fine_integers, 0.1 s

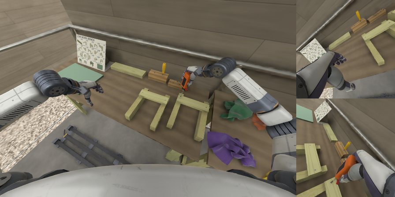R 598 -238 258, 8 17 -98, 94 31 13, 39, tips 10 15 128, 20 69 129, 2 68 124, -10 42 58, -22 41 53. L 470 289 254, 0 0 -100, -97 26 0, 81, tips 15 1 124, 21 -95 125, 4 -95 126, -12 -96 122, -28 -97 106. Base. Head 0 52. Camera 123 1 685, 62 0 -79, 0 -100 0
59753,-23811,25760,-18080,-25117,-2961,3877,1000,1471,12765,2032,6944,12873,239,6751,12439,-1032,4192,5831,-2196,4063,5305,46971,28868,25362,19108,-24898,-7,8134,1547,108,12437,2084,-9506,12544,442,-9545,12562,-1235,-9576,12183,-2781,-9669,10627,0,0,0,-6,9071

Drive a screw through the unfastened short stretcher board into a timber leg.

59745,-23911,24866,-18085,-25024,-2873,2380,1154,3578,12670,2006,6158,12775,366,5295,11836,-1003,4227,5797,-2171,4062,5303,47097,28828,25321,19103,-24892,-26,8150,1549,128,12433,2064,-9499,12572,444,-9562,12563,-1234,-9509,12182,-2756,-9635,10633,3,5,-2,-29,9071
